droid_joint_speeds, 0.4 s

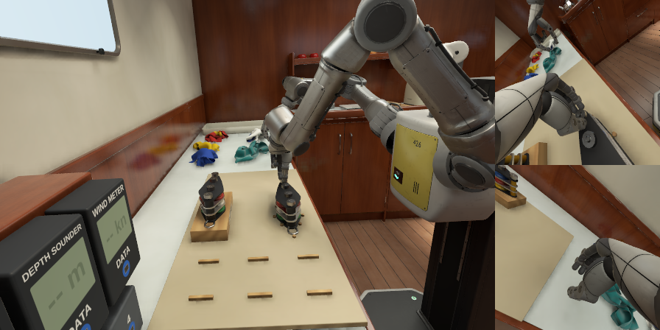R joints 122 111 -110 114 -87 61 -154, 500 -425 975, 0 0 -100, 100 0 0, 35, tips 14 25 134, 26 76 135, 7 76 135, -11 44 71. L joints 141 33 -142 117 48 23 65, 500 -73 918, 1 0 -100, -1 100 0, 17, tips 15 -31 134, 25 -64 135, 7 -64 134, -11 -47 60. Torso joints 531. Base. Camera 593 818 1269, 3 -95 -32, -100 -1 -6

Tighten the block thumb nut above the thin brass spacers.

[0.00, 0.01, 0.00, 0.01, 0.00, 0.00, 0.00, 0.66, 0.000, 0.000, 0.000, 0.000, 0.000, 0.000, 0.000, 0.000, 0.000, 0.000, 0.000, 0.000, -0.62, -0.10, 0.53, -1.13, -1.70, 1.53, -0.12, 0.98, 0.000, -0.003, 0.000, 0.001, -0.003, 0.000, 0.000, -0.007, 0.004, 0.000, 0.000, 0.000, 0.001, 0.000, 0.000, 0.000]
